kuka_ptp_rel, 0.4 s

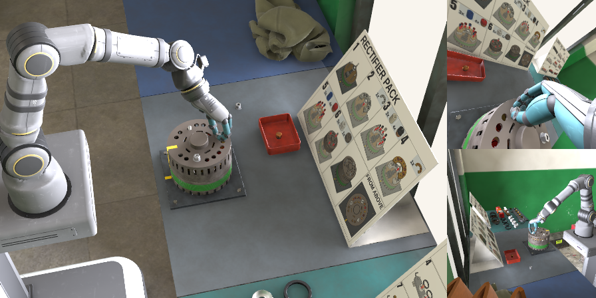R joints -12 11 1 109 -44 51 90, 495 8 130, 0 0 -100, 62 -78 0, 5, tips 13 31 104, 20 48 105, 5 49 105. Torso joints 495. Base. Camera 315 -1001 1279, 12 64 -76, 98 -21 -2

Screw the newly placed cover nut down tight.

GRIP(0.0)
SET_thumb({thumb_x 0.2, thumb_y 5.4, thumb_z -1.5})
SET_index({index_x -0.5, index_y -3.4, index_z -1.4})
SET_middle({middle_x -0.8, middle_y -3.7, middle_z -1.6})
